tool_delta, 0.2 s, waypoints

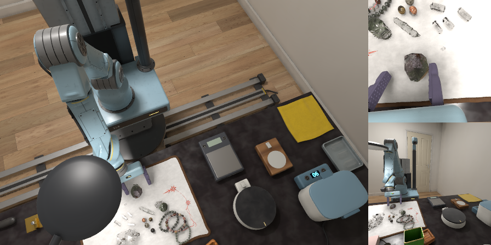R -197 937 175, 26 80 -54, -91 1 -42, 72. Camera 970, 0 91 42, 100 0 0

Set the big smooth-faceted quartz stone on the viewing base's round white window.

R501500514501500499460
